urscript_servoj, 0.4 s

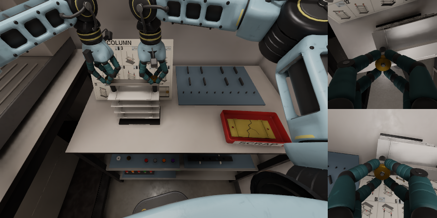R joints 112 22 -102 82 -69 90 153, 508 -74 252, 0 0 -100, 10 100 -1, 7, tips 19 -12 131, 19 11 130, -19 10 130, -19 -9 130. L joints 103 19 -92 69 -79 97 -68, 548 86 252, 0 0 -100, -48 -88 0, 5, tips 19 11 130, 19 -10 130, -19 -9 130, -19 10 131. Torso joints 764. Base. Camera 127 -17 575, 58 -14 -80, -24 -97 0
servoj([1.9580, 0.3896, -1.7846, 1.4263, -1.2124, 1.5683, 2.6633]) # right
rq_move(240) # right
set_thumb([0.019, -0.012, 0.131]) # right
set_index([0.019, 0.011, 0.130]) # right
set_middle([-0.019, 0.010, 0.130]) # right
set_ring([-0.019, -0.009, 0.130]) # right
servoj([1.8016, 0.3369, -1.6009, 1.2092, -1.3826, 1.6909, -1.1953]) # left
rq_move(244) # left
set_thumb([0.019, 0.011, 0.130]) # left
set_index([0.019, -0.010, 0.130]) # left
set_middle([-0.019, -0.009, 0.130]) # left
set_ring([-0.019, 0.010, 0.131]) # left
set_torso([0.764])
set_base([0.000, 0.000, 0.0000])

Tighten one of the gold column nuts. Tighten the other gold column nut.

servoj([1.8946, 0.4006, -1.6947, 1.4263, -1.2775, 1.6190, 1.6801]) # right
rq_move(223) # right
set_thumb([0.019, -0.015, 0.131]) # right
set_index([0.019, 0.015, 0.131]) # right
set_middle([-0.019, 0.015, 0.131]) # right
set_ring([-0.019, -0.015, 0.131]) # right
servoj([1.8453, 0.3353, -1.6683, 1.2087, -1.3259, 1.6527, -0.2051]) # left
rq_move(222) # left
set_thumb([0.019, 0.015, 0.131]) # left
set_index([0.019, -0.015, 0.131]) # left
set_middle([-0.019, -0.015, 0.131]) # left
set_ring([-0.019, 0.015, 0.131]) # left
